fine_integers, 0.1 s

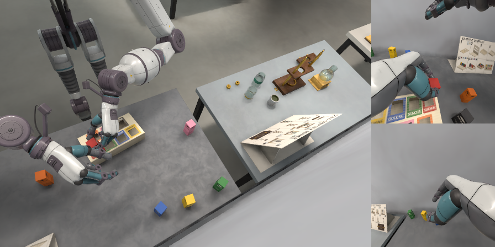R 734 -83 357, 17 76 -62, 98 -7 19, 24, tips 22 27 153, 22 88 155, 8 55 93. L 562 -101 179, 9 -68 -73, -99 -12 -1, 17, tips 21 -31 153, 23 -82 155, 9 -56 79. Base. Camera 978 -81 1049, -34 35 -88, 49 86 15
73432,-8263,35749,-17331,-17717,-10175,2375,2169,2728,15308,2216,8796,15464,831,5490,9301,56162,-10121,17923,19000,-16945,7598,1741,2109,-3114,15295,2283,-8228,15480,870,-5563,7901,0,0,0

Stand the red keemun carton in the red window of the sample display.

73406,-8234,35684,-17334,-17715,-10169,2354,2178,2679,15316,2283,8726,15464,820,5492,9301,55303,-11907,16738,18902,-17097,7389,228,2227,-4091,15111,2477,-7269,15283,872,-5483,7963,-4,-3,2
